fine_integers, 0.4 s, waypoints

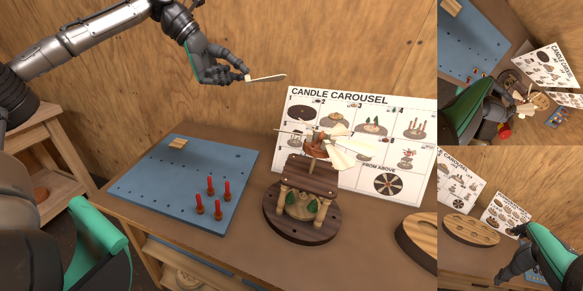R 382 -415 332, 25 0 -97, 97 0 25, 96, tips 15 -12 123, 21 106 124, 4 106 125, -13 107 122, -28 104 102. L 507 286 374, 15 -96 -24, -22 -27 94, 0, tips 15 -37 124, 17 -54 126, 6 -45 63, -10 -42 56, -22 -42 51. Base. Head 36 32. Camera 108 53 508, 64 50 -58, 59 -80 -5
38209,-41512,33208,20803,20865,2649,9600,1497,-1198,12308,2110,10565,12424,396,10611,12530,-1254,10669,12162,-2815,10436,10223,50651,28641,37362,18182,-1025,2933,0,1492,-3732,12380,1661,-5412,12583,621,-4451,6255,-1040,-4232,5563,-2218,-4200,5065,0,0,0,6363,5571

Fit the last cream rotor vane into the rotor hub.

38166,-41525,33217,20802,20862,2653,7225,1493,-1193,12310,1577,10565,12422,568,4381,7714,-1060,3981,7267,-2075,3657,7564,50624,28647,37373,18184,-1022,2938,0,1673,-4783,11997,1790,-4240,12075,618,-4454,6248,-1062,-4253,5553,-2177,-4201,5048,-7,2,2,6363,5571
